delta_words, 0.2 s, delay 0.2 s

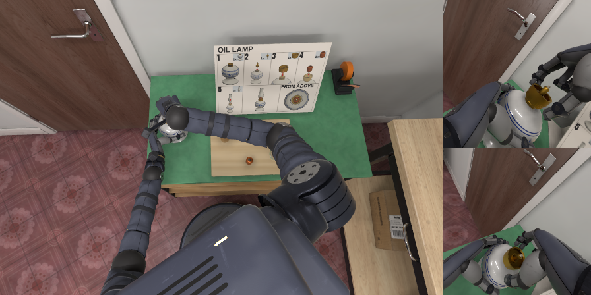R -193 875 383, 0 100 3, -53 -3 85, 64, tips 15 7 124, 24 86 125, 6 86 125, -9 39 63, -21 39 59. L -199 945 382, 62 26 74, 76 0 -65, 96, tips 15 19 119, 22 -106 123, 4 -108 124, -12 -106 122, -28 -104 103. Base. Camera 1753, 0 96 29, 100 0 0

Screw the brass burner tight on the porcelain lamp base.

R up 2 away 1 tipnear 1 ccw 46 open 1t500500500i500501500m500500500r499500502l500500501 L down 1 away 1 tipaway 0 close 1t499493502i499509502m500501500r500500500l500499499 B500500500
